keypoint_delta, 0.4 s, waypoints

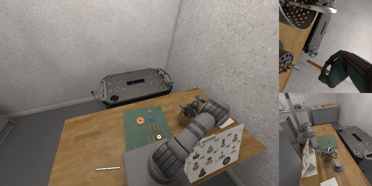R 521 600 546, 45 45 77, -82 -13 55, 0, tips 16 30 90, 16 46 92, 5 37 53. Base. Camera 817, 0 71 71, 100 0 0

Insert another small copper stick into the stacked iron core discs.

R518547498492491512489495508t500504497i501495497m500500500 B501500500
